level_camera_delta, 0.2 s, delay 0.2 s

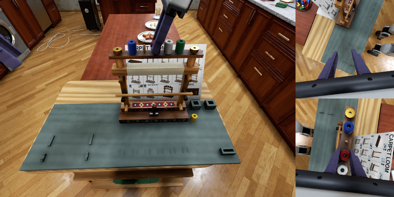R 24 230 430, -31 95 -1, -3 0 100, 28. L -326 183 295, 25 95 16, 53 0 -85, 44. Base. Head 0 49. Camera 612, 0 75 66, 100 0 0

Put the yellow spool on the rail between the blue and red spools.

R500498501500500500515 L500500500500500500500
